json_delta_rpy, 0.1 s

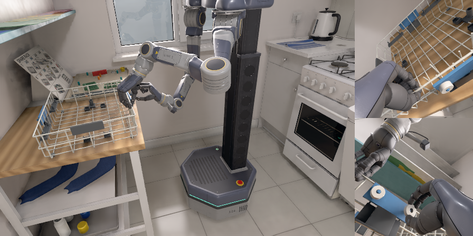R 483 54 910, 100 7 0, 0 0 100, 20, tips 14 30 124, 24 64 125, 6 65 125, -10 43 56, -22 42 51. L 511 199 928, 0 0 -100, -100 -6 0, 0, tips 16 -41 123, 22 -49 124, 5 -47 124, -13 -50 121, -27 -48 109. Base. Camera 496 1066 1328, -18 -85 -50, -97 24 -6

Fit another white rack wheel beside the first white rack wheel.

{"right": {"position": {"x": 2.1, "y": 0.5, "z": 0.3}, "grip": 0.05, "thumb": {"thumb_x": 0.0, "thumb_y": 0.9, "thumb_z": -0.1}}}
